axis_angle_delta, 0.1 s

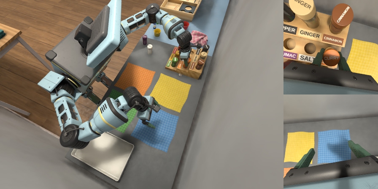R 618 -122 223, 48 13 -87, 26 -97 0, 110. L 627 398 103, 34 3 -94, 9 -100 0, 41. Base. Camera 692 -337 927, -25 37 -89, 87 49 -4

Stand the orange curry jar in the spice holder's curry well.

right position: 0.0 0.0 0.0
left position: 0.0 0.0 -0.3; gripper: 3.1
base: 0.0 0.0 0.0
